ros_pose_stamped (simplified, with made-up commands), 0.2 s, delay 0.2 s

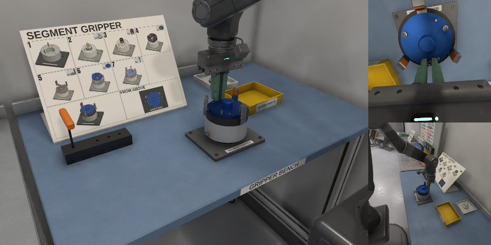R 514 106 118, 0 0 -100, 7 100 0, 9. Base. Camera -38 579 459, 72 -48 -51, -55 -84 1
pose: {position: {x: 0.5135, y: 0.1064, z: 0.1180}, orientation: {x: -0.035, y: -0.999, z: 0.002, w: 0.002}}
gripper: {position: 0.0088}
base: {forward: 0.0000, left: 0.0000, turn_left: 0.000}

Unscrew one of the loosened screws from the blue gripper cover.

pose: {position: {x: 0.5146, y: 0.1064, z: 0.1186}, orientation: {x: -0.096, y: -0.995, z: 0.002, w: 0.002}}
gripper: {position: 0.0238}
base: {forward: -0.0002, left: -0.0002, turn_left: 0.000}
